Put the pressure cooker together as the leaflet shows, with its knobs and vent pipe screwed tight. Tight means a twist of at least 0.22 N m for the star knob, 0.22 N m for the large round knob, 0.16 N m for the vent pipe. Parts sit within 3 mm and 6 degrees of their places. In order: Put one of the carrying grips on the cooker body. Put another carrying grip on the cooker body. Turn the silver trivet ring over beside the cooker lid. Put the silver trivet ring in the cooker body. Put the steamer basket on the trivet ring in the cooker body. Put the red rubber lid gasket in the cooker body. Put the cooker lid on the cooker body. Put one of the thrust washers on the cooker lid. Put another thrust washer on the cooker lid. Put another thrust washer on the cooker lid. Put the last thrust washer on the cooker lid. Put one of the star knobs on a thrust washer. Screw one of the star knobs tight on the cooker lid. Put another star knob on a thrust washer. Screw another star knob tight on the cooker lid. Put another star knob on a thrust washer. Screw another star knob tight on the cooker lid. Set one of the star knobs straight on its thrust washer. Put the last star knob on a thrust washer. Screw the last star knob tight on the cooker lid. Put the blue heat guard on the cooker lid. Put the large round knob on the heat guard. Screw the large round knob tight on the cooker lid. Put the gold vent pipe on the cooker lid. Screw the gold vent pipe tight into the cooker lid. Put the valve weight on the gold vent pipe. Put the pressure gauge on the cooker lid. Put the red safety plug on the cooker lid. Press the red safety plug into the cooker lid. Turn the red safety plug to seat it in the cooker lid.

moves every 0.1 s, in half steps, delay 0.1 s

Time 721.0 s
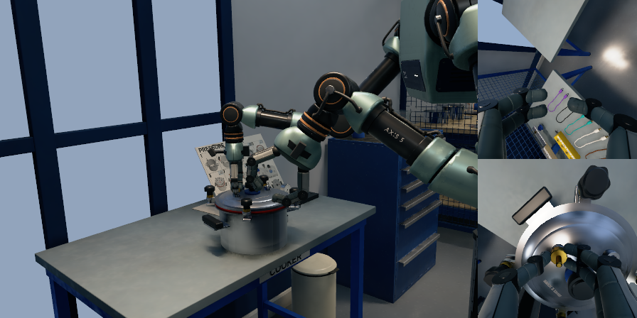C512 R495592569499600501508499600016t500483646i512517647m488516647e573541559 L512562448443581512579559484025t500522630i512480631m488480630e604552402

R502498502500500500500
hold
hold
R502496502500498500500t500508497i500494498m500495498
R502496502500488500500t500503499i500498499m500498499
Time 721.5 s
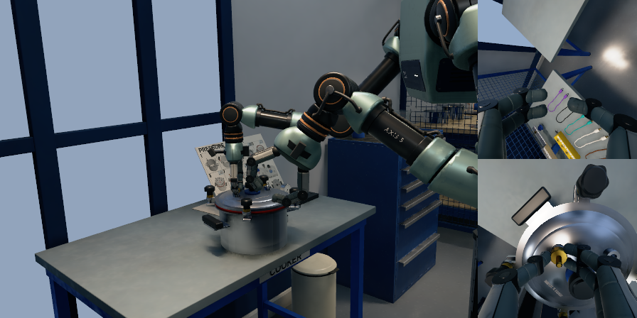C512 R495592569499600501509499600016t500483646i512517647m488516647e573541559 L512562448443581512579559484025t500522630i512480631m488480630e604552402

R502498502500452500500t500499500i500501500m500501500
R504498502500414502500t500498500i500502500m500502500
R504498500500392502500t500497500i500504500m500504500
R504500500500390500500t500497500i500505500m500504500
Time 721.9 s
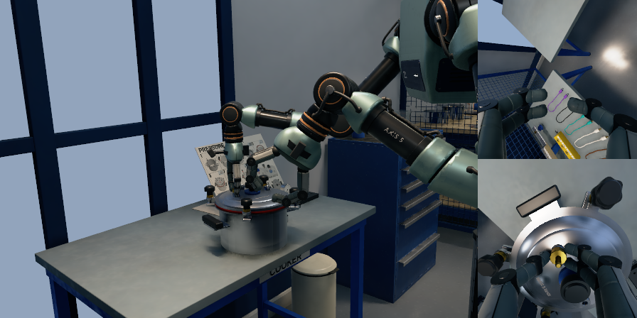C512 R495592570499600501476499597019t500481646i512518647m488517647e573541559 L512562448443581512579559484025t500522630i512480631m488480630e604552402

R504498502500390498500t500496499m500504500
R504498502500388500500i500502500
R504498502500388500500
R504498502500396500500
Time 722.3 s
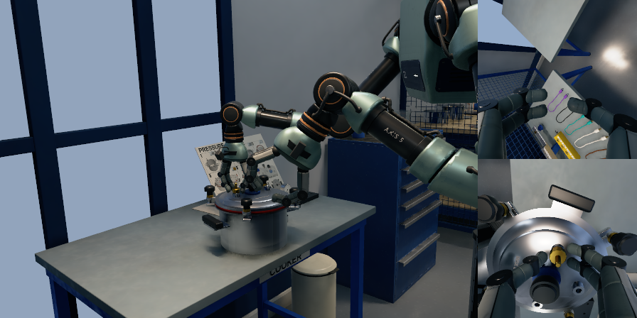C512 R495592571499600500414499551028t500477645i512522647m488521647e573541559 L512562448443581512579559484025t500522630i512480631m488480630e604552403

R504498502500434500500
hold
R502498500500496500500
R502498500t500501500
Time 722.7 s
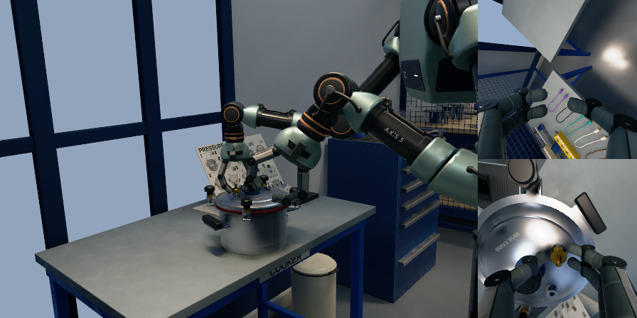C512 R495592572499600499400499503029t500476645i512522647m488522647e574542560 L512562448443581512579559484025t500522630i512480631m488480630e604552402

Rt500503500i500496500m500496500
Rt500511500i500490500m500495500
R504498500500502500500i500495500m500495500
R502498500500506500500t500504500i500494500m500495500
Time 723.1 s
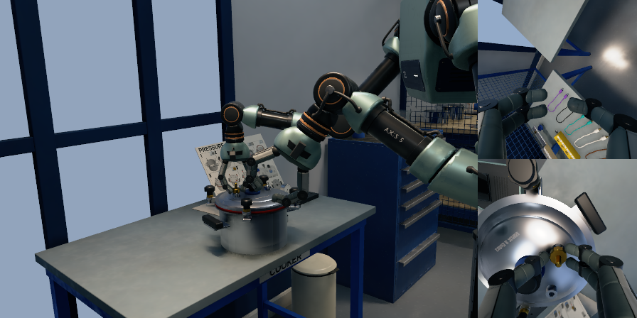C512 R495592572499600499400499503019t500482645i512517647m488518647e573542560 L512562448443581512579559484025t500522630i512480631m488480630e604552402

R502498500500514500500t500498500i500499500m500495500
R500498500500548500500t500504498i500496498m500498499
R502498498500586500500t500509497i500494498m500497498
R502498498500604500500t500513495i500493497m500494497
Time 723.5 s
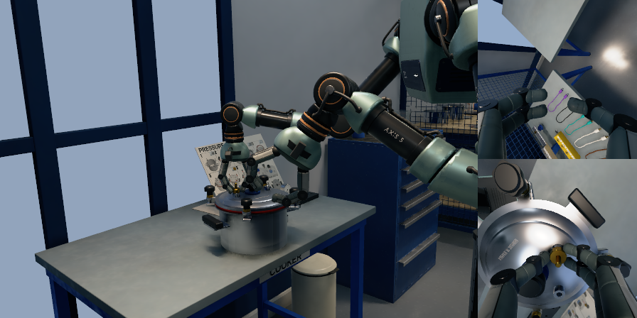C512 R495592571499600499404499528018t500482646i512516647m488516647e573541559 L512562448443581512579559484025t500522630i512480631m488480630e604552403

R502498500500608502500t500512496
R500498500500608502500i500493498m500493498
R500498500500610500500
R500498500500608500500
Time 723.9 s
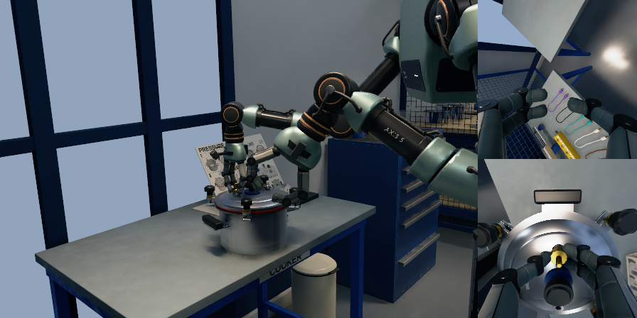C512 R495592570499600500452499588016t500483645i512516647m488517646e573541559 L512562448443581512579559484025t500522630i512480631m488480630e604552402

R500498502500602500500i500492497
R500498502500566502500
R502498502500526502500
hold
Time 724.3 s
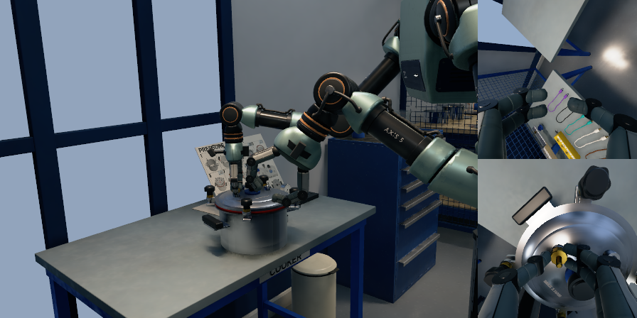C512 R495592569499600501508499600016t500483645i512516647m488517647e573541559 L512562448443581512579559484025t500522630i512480631m488480630e604552402

R502498502500500500500
Rt500508497i500494498m500495498
R502496502500498500500t500503499i500498499m500498499
R502496502500488500500t500499500i500501500m500501500
R502498502500452500500t500498500i500502500m500502500
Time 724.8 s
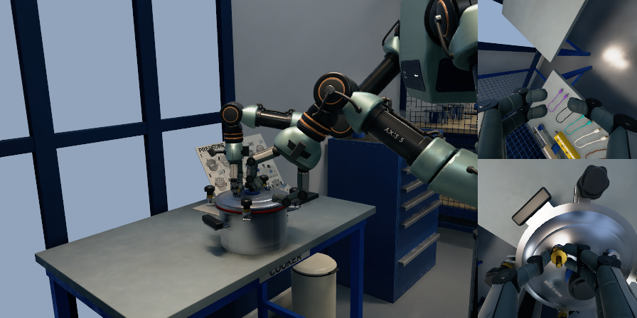C512 R495592569499600501507499600017t500483646i512517647m488517647e573541559 L512562448443581512579559484025t500522630i512480631m488480630e604552403

R504498502500414500500t500497500i500503500m500503500
R506498501500394500500t500496500i500505500m500504500
R506498501500388500500t500496500
R504498500500388500500
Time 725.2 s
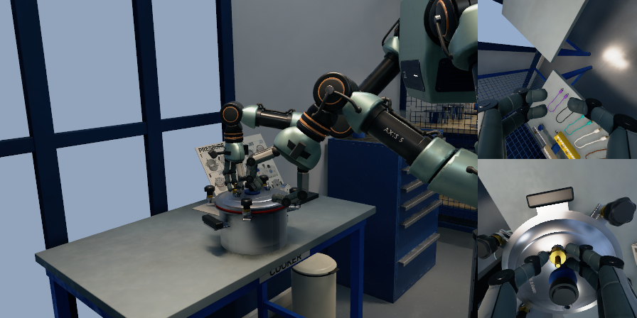C512 R495592570499600500448499585025t500478646i512521647m488521647e573541559 L512562448443581512579559484025t500522630i512480631m488480630e604552402

R504500502500390500500
R504500502500390500500
R504498502500398500500
R502496502500432500500
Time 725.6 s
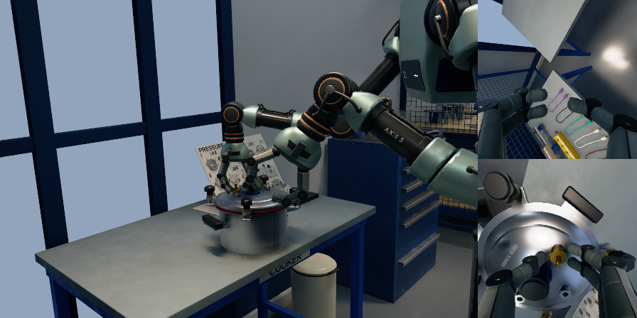C512 R495592571499600499403499523029t500476646i512522647m488522647e573541560 L512562448443581512579559484025t500522630i512480631m488480630e604552402

R502498502
hold
hold
Rt500505500i500495500m500496500
R504498500500502500500t500506500m500495500
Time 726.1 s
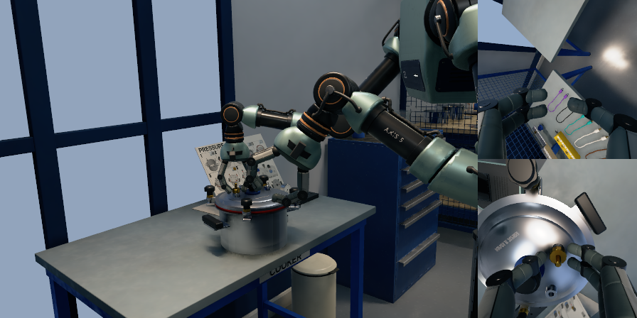C512 R495592572499600499400499503029t500476646i512522647m488522647e573541560 L512562448443581512579559484025t500522630i512480631m488480630e604552402

R504498500500506500500t500506500i500494500m500495500
R504498498500514500500t500506500i500494500m500495500
R502498498500548500500t500501500i500499500m500495500
R502498498500586500500t500503499i500497499m500498500
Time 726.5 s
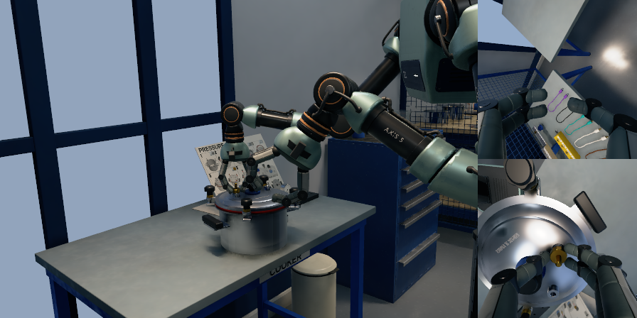C512 R495592571499600499400499508018t500482646i512518647m488517647e573541560 L512562448443581512579559484025t500522630i512480631m488480630e604552402

R502498498500606500500t500507497i500495498m500496498
R502498498500608502500t500511495i500493497m500494497
R500498498500608502500t500512495i500492497m500493497
R500496500500608500500t500511496
